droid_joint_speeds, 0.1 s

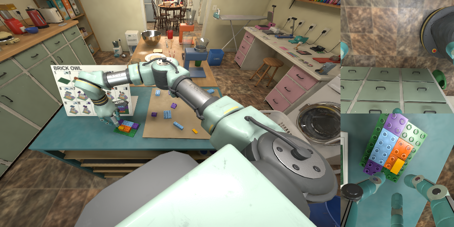R joints 88 6 -95 74 -121 101 86, 539 24 951, 0 0 -100, -66 75 0, 30, tips 0 -29 153, 18 10 152, -18 10 152. L joints 104 80 -85 118 -128 133 -100, 359 429 1095, 0 0 -100, 0 -100 0, 142, tips 0 82 147, 71 -41 147, -71 -41 147. Torso joints 407. Base. Head -32 50. Camera 91 -38 1438, 54 -34 -77, -53 -85 0

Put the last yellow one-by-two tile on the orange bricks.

[0.00, 0.00, 0.00, 0.00, 0.00, 0.00, 0.00, 0.06, 0.000, -0.049, -0.012, 0.047, 0.024, -0.012, -0.042, 0.029, -0.012, 0.00, 0.00, 0.00, 0.00, 0.00, 0.00, 0.00, 0.00, 0.000, 0.000, 0.000, 0.000, 0.000, 0.000, 0.000, 0.000, 0.000, 0.000, 0.000, 0.000, 0.00, 0.00, 0.00]
